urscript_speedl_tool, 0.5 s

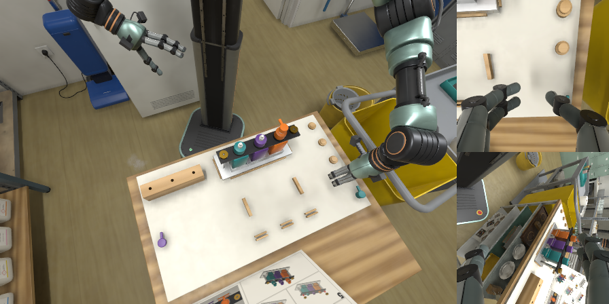R -165 496 508, 74 65 -15, 63 -76 -17, 126, tips 0 -75 146, 12 74 147, -12 74 147. L 378 584 167, -1 100 1, 96 1 29, 36, tips 0 27 146, 12 -26 147, -12 -26 147. Base. Camera 692, 5 92 38, 100 -5 0

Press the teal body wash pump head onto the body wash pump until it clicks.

speedl(in_tool([0.000, 0.000, 0.000, 0.00, 0.00, 0.00]), a=5) # right
rq_move(0) # right
set_thumb([0.000, 0.000, 0.000]) # right
set_index([0.000, 0.000, 0.000]) # right
set_middle([0.000, 0.000, 0.000]) # right
speedl(in_tool([-0.110, 0.140, 0.084, -0.01, -0.02, 0.07]), a=5) # left
rq_move(182) # left
set_thumb([0.000, 0.000, 0.000]) # left
set_index([0.000, 0.000, 0.000]) # left
set_middle([0.000, 0.000, 0.000]) # left
set_base([0.000, 0.000, 0.000])
